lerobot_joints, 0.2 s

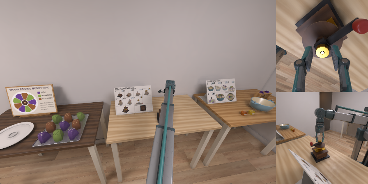R joints 62 99 164 167 0 -99 -67, 419 -687 1025, 0 0 -100, 10 -100 0, 38. Torso joints 636. Base. Camera 19 106 1651, 62 -61 -49, -70 -71 0
{"j1.pos": 61.7, "j2.pos": 99.2, "j3.pos": 163.9, "j4.pos": 167.0, "j5.pos": -0.1, "j6.pos": -99.4, "j7.pos": -67.4, "grip.pos": 40, "t1.pos": 635.7, "forward.pos": 0.0, "left.pos": 0.0, "turn_left.pos": 0.0}

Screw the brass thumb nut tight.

{"j1.pos": 61.7, "j2.pos": 99.2, "j3.pos": 163.8, "j4.pos": 166.9, "j5.pos": -0.1, "j6.pos": -99.3, "j7.pos": -83.4, "grip.pos": 0, "t1.pos": 635.7, "forward.pos": 0.1, "left.pos": 0.2, "turn_left.pos": 0.0}
